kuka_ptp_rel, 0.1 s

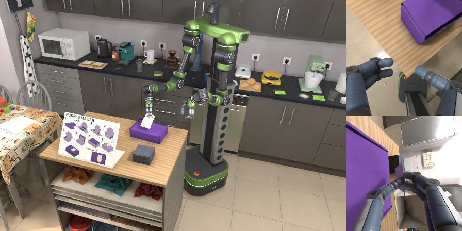R joints -16 18 85 30 -81 -44, 640 99 170, 42 88 -22, 19 15 97, 0, tips 0 -7 144, 12 6 146, -12 5 146. L joints 22 -13 136 52 -109 82, 420 240 172, 44 -4 -90, -1 -100 4, 41, tips 0 29 130, 12 -28 130, -12 -28 130. Torso joints 728. Base. Camera 1416 1689 1249, -45 -73 -52, -86 51 4

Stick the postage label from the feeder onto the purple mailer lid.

R: PTP_REL {A1 0.30, A2 -0.42, A3 -0.85, A4 0.32, A5 0.77, A6 -1.09}
L: PTP_REL {A1 -3.54, A2 3.62, A3 -3.60, A4 -2.74, A5 2.89, A6 6.63}
L: GRIP(41.0)
